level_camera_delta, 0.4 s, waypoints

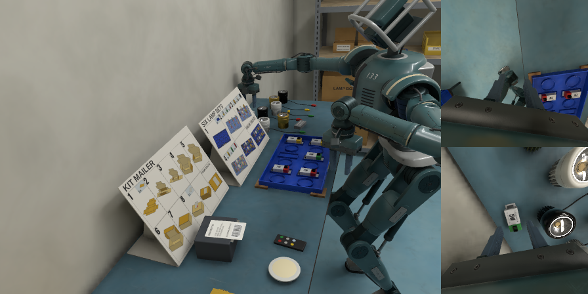R 91 734 1852, 0 100 0, 83 0 -56, 49. L 325 633 975, 0 100 0, -71 0 70, 39. Base. Camera 1605, -5 47 88, 100 10 0

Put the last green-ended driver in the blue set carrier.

R497544501500501500499 L500500500 B500500500
